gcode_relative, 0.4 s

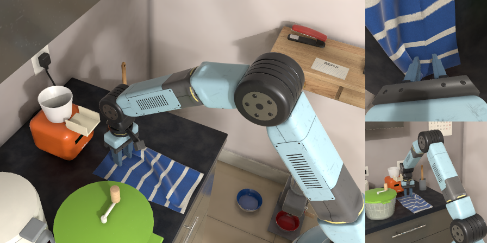R 625 -508 22, 1 1 -100, 86 51 2, 32. Camera 790 291 1024, -28 -64 -72, -93 35 6

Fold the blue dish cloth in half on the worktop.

G91 G1 X-5.5 Y-3.5 Z-6.1 A-0.1 B-0.4 C-0.1 S15.9
